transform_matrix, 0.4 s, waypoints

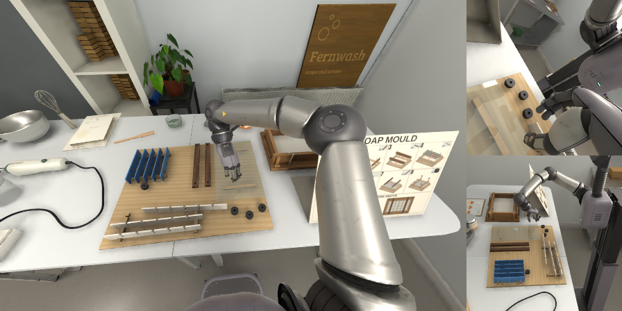R 429 -37 136, 0 -1 -100, -97 -24 0, 30, tips 13 17 105, 20 61 105, 5 60 105, -8 34 55. Base. Head -6 49. Camera 130 -10 564, 66 -6 -75, -10 -100 0
matrix: 0.241 -0.971 -0.003 0.429 -0.971 -0.240 -0.006 -0.037 0.005 0.004 -1.000 0.136; gripper: 0.030; thumb: 0.013 0.017 0.105; index: 0.020 0.061 0.105; middle: 0.005 0.060 0.105; ring: -0.008 0.034 0.055
base: 0.000 0.000 0.000
head: -0.099 0.850

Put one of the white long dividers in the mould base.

matrix: 0.241 -0.971 -0.002 0.428 -0.971 -0.241 -0.007 -0.036 0.006 0.004 -1.000 0.136; gripper: 0.031; thumb: 0.012 0.018 0.104; ring: -0.009 0.034 0.055
base: -0.030 0.118 0.000
